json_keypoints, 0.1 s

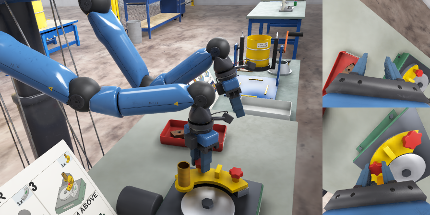R 595 133 123, 0 0 -100, 97 -24 0, 32. L 577 381 188, 32 10 -94, 64 -76 13, 50. Base. Camera 981 -409 657, -62 64 -46, 74 67 -7
{"right": {"points": [595.4, 133.6, 242.5, 570.1, 139.4, 122.5, 620.4, 126.9, 122.6]}, "left": {"points": [537.8, 368.6, 300.9, 598.7, 354.6, 192.7, 554.3, 407.6, 183.4]}, "base": [0.0, 0.0, 0.000]}

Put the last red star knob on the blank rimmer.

{"right": {"points": [595.8, 133.8, 240.3, 565.7, 147.3, 120.6, 623.7, 120.5, 120.0]}, "left": {"points": [538.3, 369.1, 300.4, 599.3, 355.1, 192.2, 554.8, 408.0, 182.9]}, "base": [0.1, 0.0, 0.000]}
